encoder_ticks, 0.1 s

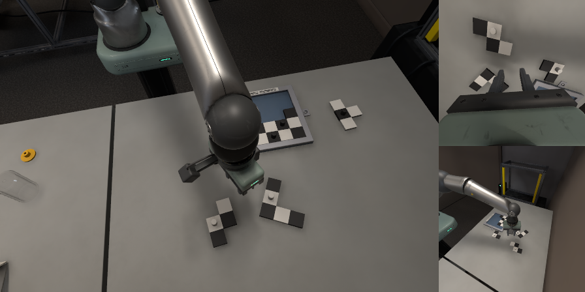R joints -34 52 -23 64 19 68 78, 649 257 920, 0 0 -100, -91 -41 0, 34. Torso joints 494. Camera 857 225 1447, -49 2 -87, 17 98 -8
1658,2645,1792,2771,2267,2817,2936,34,494

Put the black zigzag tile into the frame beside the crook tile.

1716,2695,1782,2680,2282,2858,2964,34,494
